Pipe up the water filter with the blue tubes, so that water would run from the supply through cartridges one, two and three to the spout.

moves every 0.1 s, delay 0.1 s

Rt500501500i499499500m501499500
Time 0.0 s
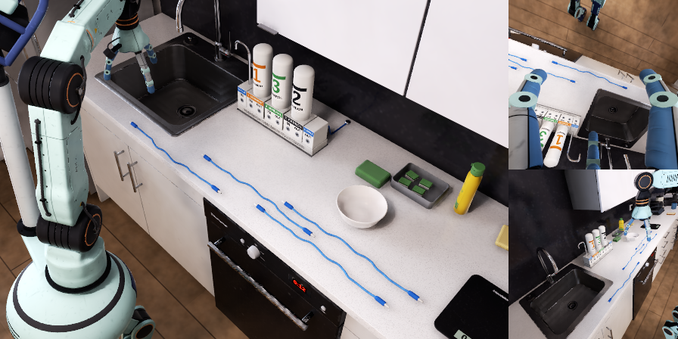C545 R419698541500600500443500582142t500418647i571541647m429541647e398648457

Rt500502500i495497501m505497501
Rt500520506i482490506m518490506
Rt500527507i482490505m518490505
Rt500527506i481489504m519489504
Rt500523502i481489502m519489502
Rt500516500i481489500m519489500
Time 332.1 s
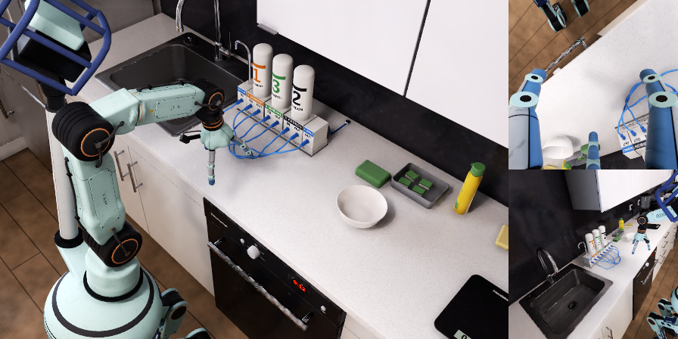C545 R476758517512599507537489592142t500418647i571541647m429541646e407676454

done
